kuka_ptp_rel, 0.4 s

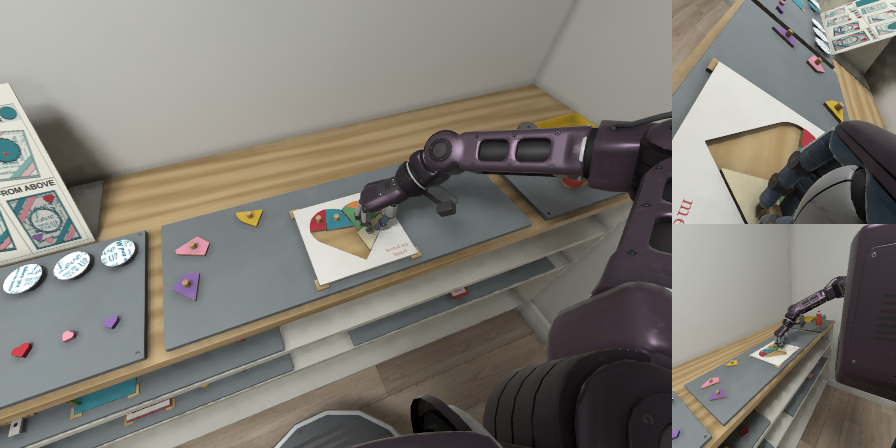R joints 97 70 -122 102 127 -37 -64, 441 -238 38, 3 5 -100, 34 94 6, 3, tips 13 30 104, 20 44 105, 4 46 105, -9 36 47, -18 35 43. Torso joints 633. Base. Head -22 52. Camera 120 -31 527, 57 -23 -79, -37 -93 0

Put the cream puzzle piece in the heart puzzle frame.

PTP_REL {A1 -0.57, A2 -0.07, A3 0.76, A4 -1.25, A5 1.18, A6 -1.19, A7 -1.75}
GRIP(0.0)
